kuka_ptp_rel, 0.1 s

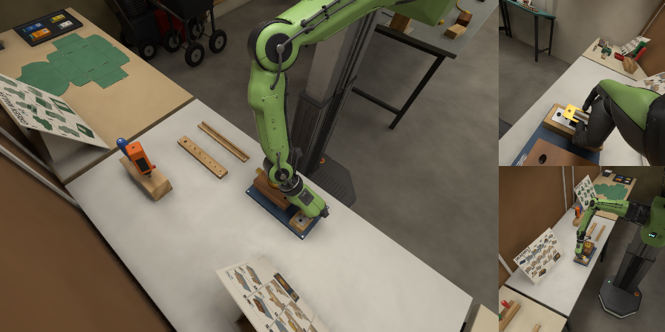R joints -58 61 79 24 66, 163 -477 71, 2 22 -97, 100 3 3, 14, tips 16 26 107, 17 66 108, 6 44 65, -11 43 57. Torso joints 929. Base. Camera 249 -841 806, -38 39 -84, 71 70 1

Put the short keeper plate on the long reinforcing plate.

PTP_REL {A1 -0.04, A2 0.07, A3 0.03, A4 0.00, A5 0.05}
GRIP(0.0)
SET_thumb({thumb_x 2.0, thumb_y 0.9, thumb_z -0.7})
SET_torso({t1 -4.9})
